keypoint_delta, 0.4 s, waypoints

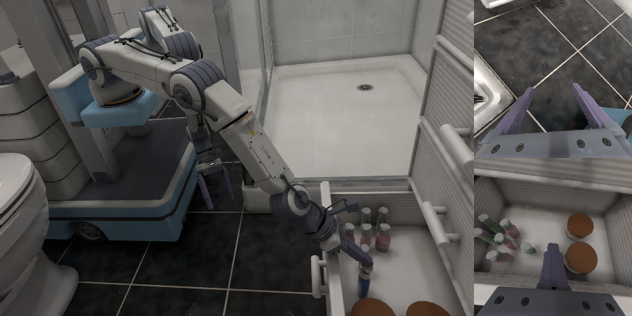R 197 643 460, 65 76 -9, -13 0 -99, 0. L -164 728 803, 20 81 -55, -71 -27 -65, 80. Camera 856, -9 57 82, 99 15 0

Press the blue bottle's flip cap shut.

R495510501500500500500500500 L500500500
